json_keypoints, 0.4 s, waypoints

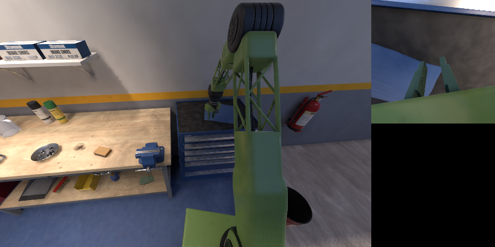R 817 112 1014, 0 0 -100, -54 84 0, 30. Base. Head 8 42. Camera 23 207 1652, 74 10 -67, 14 -99 0
{"arm": {"points": [816.9, 112.6, 1133.7, 830.1, 91.2, 1013.7, 803.1, 133.5, 1013.6]}, "base": [0.0, 0.0, 0.000], "head": [0.138, 0.732]}

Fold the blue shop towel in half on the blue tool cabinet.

{"arm": {"points": [856.5, 152.1, 1107.9, 869.7, 136.3, 988.0, 844.0, 166.9, 987.8]}, "head": [0.140, 0.733]}
